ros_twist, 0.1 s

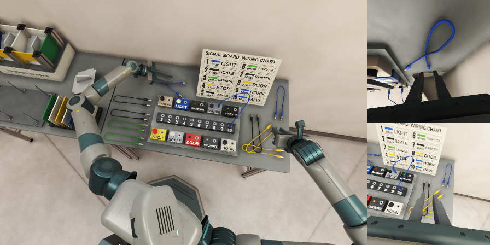R 614 -280 270, 52 24 -82, 42 -91 0, 24. L 713 362 60, 45 -68 -57, 83 55 0, 28. Base. Camera 150 -53 1157, 30 17 -94, 50 -87 0

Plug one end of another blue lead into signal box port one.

right_twist: {linear: {x: 0.000, y: 0.000, z: 0.000}, angular: {x: 0.00, y: 0.00, z: 0.00}}
right_gripper: {position: 0.024}
left_twist: {linear: {x: 0.051, y: -0.080, z: -0.031}, angular: {x: 0.00, y: 0.00, z: 0.00}}
left_gripper: {position: 0.028}
cmd_vel: {linear: {x: 0.000, y: 0.000}, angular: {z: 0.00}}
